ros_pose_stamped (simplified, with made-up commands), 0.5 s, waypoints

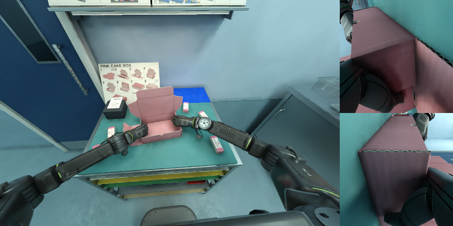R 577 -86 899, 72 24 -65, -10 96 25, 10, tips 11 23 105, 17 44 103, 3 47 104, -10 50 103, -22 54 93. L 543 121 899, 84 12 -53, -13 99 2, 0, tips 9 -34 103, 17 -43 105, 5 -43 106, -11 -43 101, -23 -42 91. Base. Head -5 46. Camera 125 -6 1452, 69 -6 -72, -9 -100 0
right_pose: {position: {x: 0.5766, y: -0.0857, z: 0.8993}, orientation: {x: 0.003, y: 0.907, z: 0.135, w: 0.399}}
right_gripper: {position: 0.0096}
right_thumb: {thumb_x: 0.0110, thumb_y: 0.0233, thumb_z: 0.1047}
right_index: {index_x: 0.0167, index_y: 0.0442, index_z: 0.1033}
right_middle: {middle_x: 0.0034, middle_y: 0.0469, middle_z: 0.1044}
right_ring: {ring_x: -0.0104, ring_y: 0.0499, ring_z: 0.1027}
right_little: {little_x: -0.0218, little_y: 0.0536, little_z: 0.0926}
left_pose: {position: {x: 0.5433, y: 0.1208, z: 0.8989}, orientation: {x: -0.054, y: 0.874, z: 0.039, w: 0.481}}
left_gripper: {position: 0.0000}
left_thumb: {thumb_x: 0.0086, thumb_y: -0.0336, thumb_z: 0.1031}
left_index: {index_x: 0.0174, index_y: -0.0433, index_z: 0.1047}
left_middle: {middle_x: 0.0053, middle_y: -0.0430, middle_z: 0.1058}
left_ring: {ring_x: -0.0107, ring_y: -0.0430, ring_z: 0.1008}
left_little: {little_x: -0.0230, little_y: -0.0422, little_z: 0.0909}
base: {forward: 0.0000, left: 0.0000, turn_left: 0.000}
head: {pan: -0.089, tilt: 0.804}

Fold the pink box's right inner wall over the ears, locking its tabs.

right_pose: {position: {x: 0.5752, y: -0.0829, z: 0.8853}, orientation: {x: -0.002, y: 0.906, z: 0.124, w: 0.405}}
right_gripper: {position: 0.0091}
right_thumb: {thumb_x: 0.0115, thumb_y: 0.0237, thumb_z: 0.1046}
right_index: {index_x: 0.0167, index_y: 0.0441, index_z: 0.1030}
right_middle: {middle_x: 0.0032, middle_y: 0.0464, middle_z: 0.1041}
right_ring: {ring_x: -0.0105, ring_y: 0.0510, ring_z: 0.1027}
right_little: {little_x: -0.0217, little_y: 0.0548, little_z: 0.0927}
left_pose: {position: {x: 0.5473, y: 0.1214, z: 0.8921}, orientation: {x: -0.050, y: 0.868, z: 0.036, w: 0.492}}
left_thumb: {thumb_x: 0.0174, thumb_y: -0.0698, thumb_z: 0.0799}
left_index: {index_x: 0.0160, index_y: -0.0241, index_z: 0.0941}
left_middle: {middle_x: 0.0040, middle_y: -0.0308, middle_z: 0.0986}
left_ring: {ring_x: -0.0101, ring_y: -0.0395, ring_z: 0.0996}
left_little: {little_x: -0.0229, little_y: -0.0421, little_z: 0.0909}
base: {forward: -0.0001, left: 0.0001, turn_left: 0.000}
head: {pan: -0.092, tilt: 0.803}
